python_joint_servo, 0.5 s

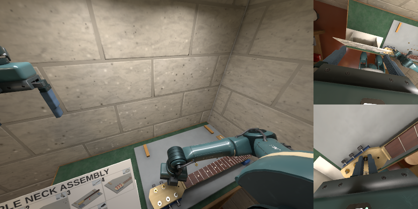R joints 47 53 -85 124 -129 79 -79, 297 -183 66, 0 2 -100, -46 -89 -2, 13. L joints 122 42 -92 99 117 -106 60, 414 184 488, 0 0 -100, 0 -100 0, 110. Torso joints 483. Base. Head -22 32. Camera 112 -34 650, 79 -32 -53, -37 -93 0
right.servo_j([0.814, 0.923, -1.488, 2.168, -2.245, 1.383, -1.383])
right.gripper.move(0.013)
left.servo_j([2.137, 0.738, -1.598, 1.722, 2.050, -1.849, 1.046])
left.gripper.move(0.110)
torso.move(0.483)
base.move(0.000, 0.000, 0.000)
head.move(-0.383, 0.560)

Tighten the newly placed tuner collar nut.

right.servo_j([0.651, 0.898, -1.297, 2.166, -2.284, 1.471, -0.377])
right.gripper.move(0.000)
left.servo_j([2.137, 0.739, -1.598, 1.722, 2.050, -1.849, 1.046])
